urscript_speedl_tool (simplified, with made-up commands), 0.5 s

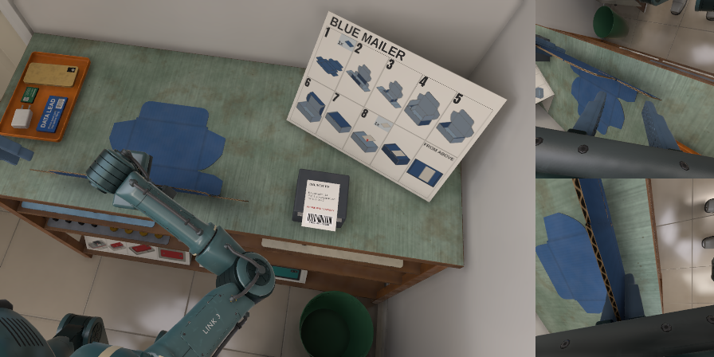R -251 855 353, 4 96 26, -14 27 -95, 3. L -511 797 396, 57 82 -8, -81 57 11, 50. Base. Camera 984, 1 92 40, 100 -1 0

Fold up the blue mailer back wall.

right: speedl(in_tool([0.000, -0.040, 0.003, -0.44, 0.00, -0.01]), a=5)
right: rq_move(255)
left: speedl(in_tool([0.000, 0.000, 0.000, 0.00, 0.00, 0.00]), a=5)
left: rq_move(140)
set_base([0.000, 0.000, 0.000])
